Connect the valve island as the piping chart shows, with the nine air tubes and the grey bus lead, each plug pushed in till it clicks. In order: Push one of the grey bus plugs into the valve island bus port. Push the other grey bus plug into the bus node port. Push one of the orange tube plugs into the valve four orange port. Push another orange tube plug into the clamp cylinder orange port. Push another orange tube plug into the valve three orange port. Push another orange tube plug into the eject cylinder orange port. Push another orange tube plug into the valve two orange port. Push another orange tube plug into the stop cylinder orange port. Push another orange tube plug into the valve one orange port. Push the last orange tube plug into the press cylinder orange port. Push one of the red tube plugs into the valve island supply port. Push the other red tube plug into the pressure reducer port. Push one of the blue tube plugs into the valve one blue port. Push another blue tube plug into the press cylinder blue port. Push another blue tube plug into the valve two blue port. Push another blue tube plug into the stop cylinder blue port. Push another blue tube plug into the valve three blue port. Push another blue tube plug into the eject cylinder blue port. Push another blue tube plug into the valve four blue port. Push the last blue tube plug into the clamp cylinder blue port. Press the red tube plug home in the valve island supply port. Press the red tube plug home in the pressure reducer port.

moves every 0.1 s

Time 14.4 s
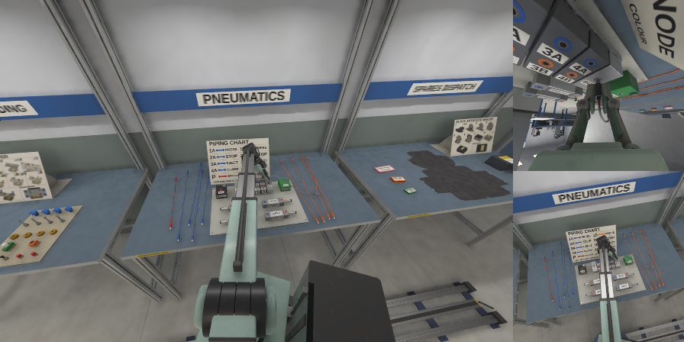C541 R518691456550582472550499587010e489642447

hold
hold
R500506500
R500510500
R501512500
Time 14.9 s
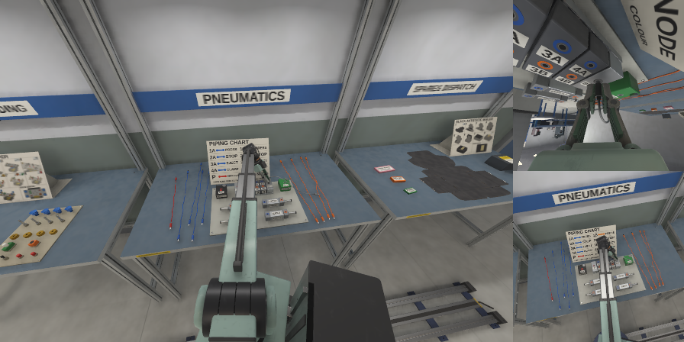C541 R518692456551582472550499587010e489643447

R501513500
R501511500
hold
R501505500
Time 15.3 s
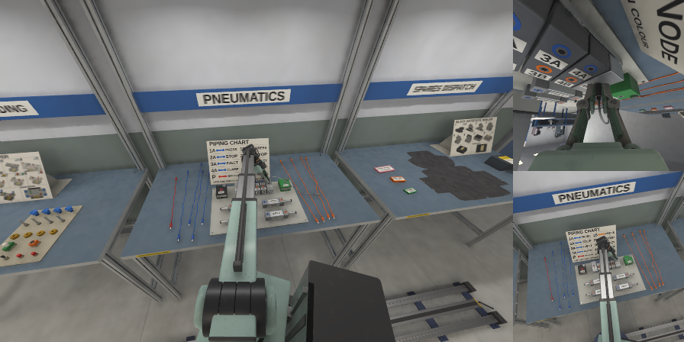C541 R518694456551581472550499587010e489645448

R501501500
R501500500
hold
hold
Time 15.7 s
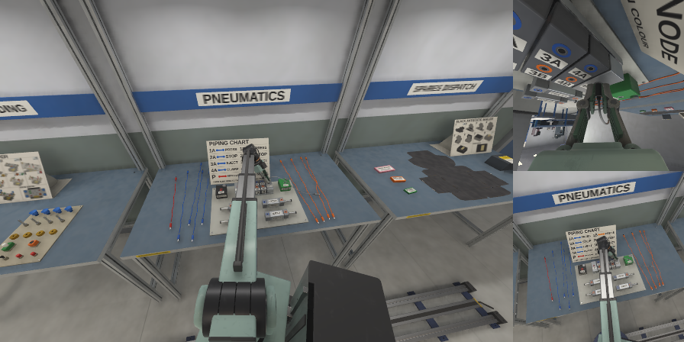C541 R518693456550582472550499587010e490644447

R501500500500500500514
hold
hold
hold
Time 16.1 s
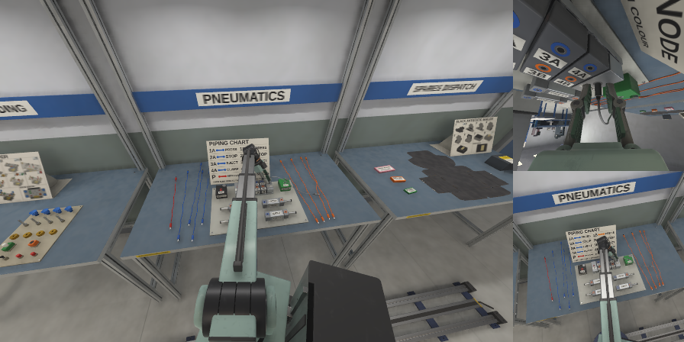C541 R518693456550582472550499587024e490644447

hold
hold
R497495502
R492486505
R483472510
